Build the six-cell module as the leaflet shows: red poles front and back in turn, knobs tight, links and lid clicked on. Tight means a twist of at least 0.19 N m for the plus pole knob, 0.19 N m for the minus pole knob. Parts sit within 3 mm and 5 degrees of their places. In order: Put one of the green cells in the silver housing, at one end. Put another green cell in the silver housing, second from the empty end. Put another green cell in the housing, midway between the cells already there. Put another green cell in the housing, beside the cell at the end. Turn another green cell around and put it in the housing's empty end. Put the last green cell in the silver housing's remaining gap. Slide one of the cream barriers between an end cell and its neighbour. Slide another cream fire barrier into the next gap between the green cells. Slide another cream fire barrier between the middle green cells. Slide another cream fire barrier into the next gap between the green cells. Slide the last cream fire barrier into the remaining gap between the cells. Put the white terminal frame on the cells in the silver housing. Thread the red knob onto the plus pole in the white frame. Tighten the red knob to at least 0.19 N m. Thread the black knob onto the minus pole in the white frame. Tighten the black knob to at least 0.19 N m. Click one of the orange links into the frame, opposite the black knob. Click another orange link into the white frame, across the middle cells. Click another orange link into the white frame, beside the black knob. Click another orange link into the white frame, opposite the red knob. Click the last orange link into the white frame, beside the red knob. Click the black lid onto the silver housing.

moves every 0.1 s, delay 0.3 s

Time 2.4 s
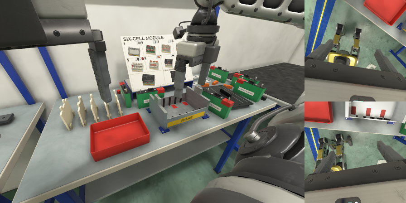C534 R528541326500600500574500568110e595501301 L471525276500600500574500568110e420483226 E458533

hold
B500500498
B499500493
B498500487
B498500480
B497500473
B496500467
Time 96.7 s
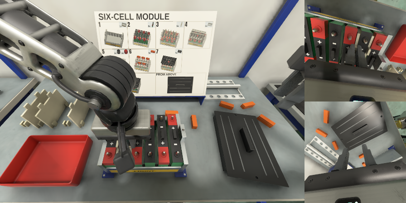C549 R581555297500600500456500410036e629517246 L486581279500600500400500498005e425489289 E500549

L500501500500500500513
hold
hold
hold
L500496500
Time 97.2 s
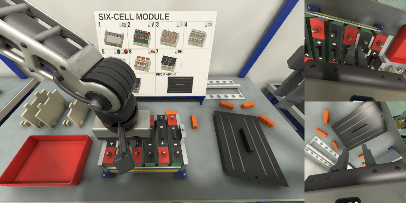C549 R581555297500600500456500410036e628517246 L486582279500600500400500499018e425490290 E500549

L500489500
L496479501
L490471504
L479471508
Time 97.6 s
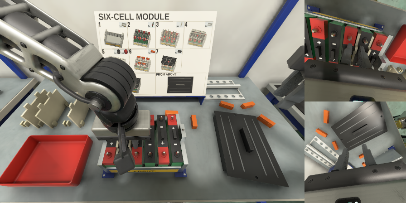C549 R581555297500600500456500410036e628517246 L486581279500600500400500499018e425489289 E500549

L465477513
L455486516500500501510
L451493517
L450496518e454521467
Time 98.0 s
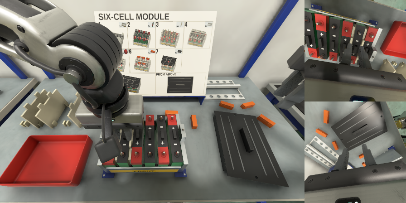C549 R581555297500600500456500410036e628517246 L479569281500600500400500499018e408487280 E500549

L449498518e459523465
L449498518e464525465
L449498519e470526467
L449498519e477525470
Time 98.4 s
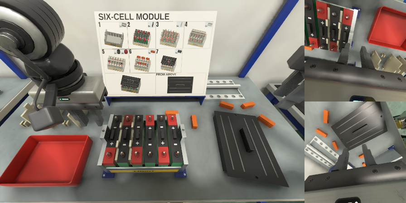C549 R581555297500600500456500410036e628517246 L460566288500600500400500498028e392494269 E500549

L449498519500500501500e481528474
L449498519
L449499519
L449498519
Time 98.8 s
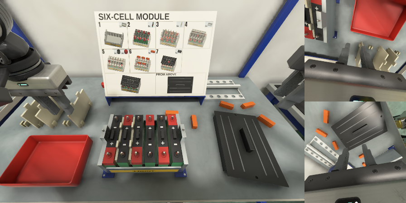C549 R581555297500600500456500410036e629517246 L435564297501600500400501499028e377509251 E500549

L449498519
L449499519
L449502519
L454508517
